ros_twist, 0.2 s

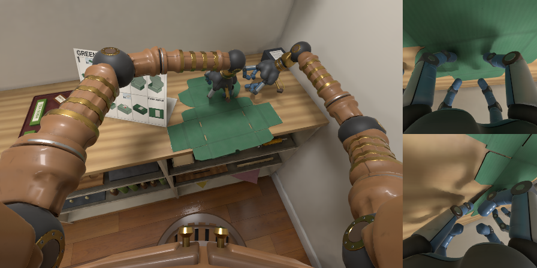R 851 -235 36, 12 62 -78, 16 76 63, 15, tips 0 0 178, 34 0 132, 0 34 132, -34 0 132. L 823 -67 45, 45 17 -88, -76 58 -28, 79, tips 0 55 182, 55 -1 182, 0 -44 179, -44 0 179. Base. Head 1 57. Camera 110 -1 704, 54 1 -84, 2 -100 0

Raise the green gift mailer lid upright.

right_twist: {linear: {x: 0.036, y: 0.003, z: -0.009}, angular: {x: 0.04, y: -0.03, z: 0.16}}
right_gripper: {position: 0.015}
right_thumb: {thumb_x: 0.000, thumb_y: 0.000, thumb_z: 0.000}
right_index: {index_x: 0.000, index_y: 0.000, index_z: 0.000}
right_middle: {middle_x: 0.000, middle_y: 0.000, middle_z: 0.000}
right_ring: {ring_x: 0.000, ring_y: 0.000, ring_z: 0.000}
left_twist: {linear: {x: -0.269, y: -0.071, z: 0.018}, angular: {x: 1.13, y: -0.03, z: -1.18}}
left_gripper: {position: 0.070}
left_thumb: {thumb_x: 0.000, thumb_y: -0.053, thumb_z: -0.015}
left_index: {index_x: -0.020, index_y: 0.000, index_z: -0.009}
left_middle: {middle_x: 0.000, middle_y: 0.000, middle_z: 0.000}
left_ring: {ring_x: 0.000, ring_y: 0.000, ring_z: 0.000}
cmd_vel: {linear: {x: 0.000, y: 0.000}, angular: {z: 0.00}}
head: {pan: 0.00, tilt: 0.00}
